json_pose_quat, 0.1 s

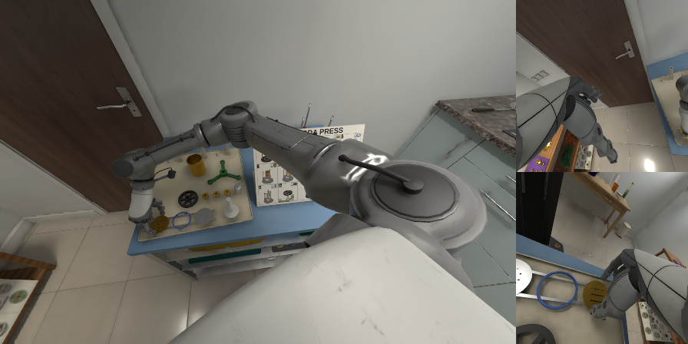R 539 106 42, 0 0 -100, -73 68 0, 36, tips 13 15 134, 16 87 135, 7 47 80, -11 44 71. L 583 315 465, 0 0 -100, -100 0 0, 104, tips 9 10 133, 25 -112 135, 7 -113 135, -11 -113 131. Base. Head -35 50. Camera 119 -42 642, 52 -37 -77, -57 -82 0
{"right": {"position": [0.539, 0.106, 0.042], "rotation": [0.000, -0.398, 0.917, -0.001], "gripper": 0.036, "thumb": [0.013, 0.015, 0.134], "index": [0.016, 0.087, 0.135], "middle": [0.007, 0.047, 0.080], "ring": [-0.011, 0.044, 0.071]}, "left": {"position": [0.583, 0.315, 0.465], "rotation": [0.002, 0.707, -0.707, -0.001], "gripper": 0.104, "thumb": [0.009, 0.010, 0.133], "index": [0.025, -0.112, 0.135], "middle": [0.007, -0.113, 0.135], "ring": [-0.011, -0.113, 0.131]}, "base": [0.000, 0.000, 0.000], "head": [-0.611, 0.879]}

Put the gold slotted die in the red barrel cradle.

{"right": {"position": [0.538, 0.106, 0.032], "rotation": [-0.001, -0.394, 0.919, -0.002], "gripper": 0.037, "thumb": [0.013, 0.014, 0.134], "index": [0.016, 0.088, 0.135]}, "left": {"position": [0.583, 0.315, 0.464], "rotation": [0.001, 0.707, -0.707, 0.000]}, "head": [-0.609, 0.879]}
